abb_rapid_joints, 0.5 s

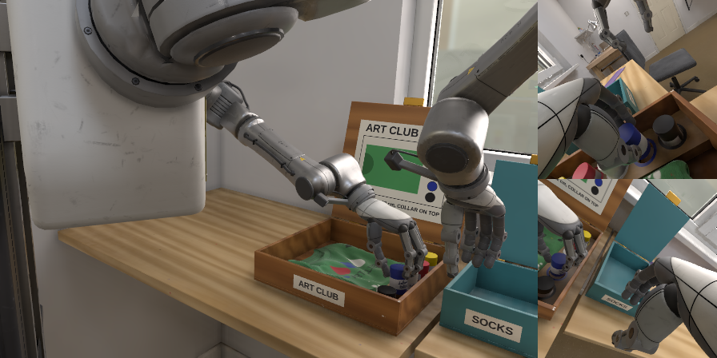R joints 104 42 -116 117 -138 48 -74, 542 -71 177, 0 0 -100, 95 30 0, 49, tips 13 18 134, 25 84 135, 7 83 135, -11 84 131. L joints 48 57 -81 111 48 -14 16, 568 103 80, 8 -28 -96, -43 85 -29, 29, tips 15 -27 134, 25 -71 136, 6 -74 136, -11 -66 132. Torso joints 796. Base. Camera -4 -558 471, 39 89 -25, 92 -40 2
T_ROB_R: MoveAbsJ [103.6,41.5,-116.3,116.8,-137.8,48.2,-74.1], vmax, fine, tool0;
T_ROB_R: g_MoveTo 48.9;
T_ROB_R: Set_thumb [13.3,18.5,134.3];
T_ROB_R: Set_index [24.6,83.8,135.1];
T_ROB_R: Set_middle [6.6,83.4,135.1];
T_ROB_R: Set_ring [-11.2,84.4,131.4];
T_ROB_L: MoveAbsJ [47.5,56.9,-81.5,110.7,48.4,-13.6,15.6], vmax, fine, tool0;
T_ROB_L: g_MoveTo 29.4;
T_ROB_L: Set_thumb [14.6,-26.8,134.5];
T_ROB_L: Set_index [24.7,-71.0,135.5];
T_ROB_L: Set_middle [6.2,-73.7,135.7];
T_ROB_L: Set_ring [-11.2,-66.4,131.6];
Set_torso [795.8];
Set_base [0.0,0.0,0.0];

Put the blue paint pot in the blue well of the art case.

T_ROB_R: g_MoveTo 49.1;
T_ROB_R: Set_thumb [13.2,18.3,134.3];
T_ROB_R: Set_ring [-11.2,84.2,131.4];
T_ROB_L: MoveAbsJ [47.8,56.9,-81.8,110.4,48.7,-13.3,15.4], vmax, fine, tool0;
T_ROB_L: g_MoveTo 13.9;
T_ROB_L: Set_thumb [13.7,-32.6,133.3];
T_ROB_L: Set_index [24.7,-68.9,134.8];
T_ROB_L: Set_middle [6.2,-70.6,134.7];
T_ROB_L: Set_ring [-11.2,-66.9,131.6];
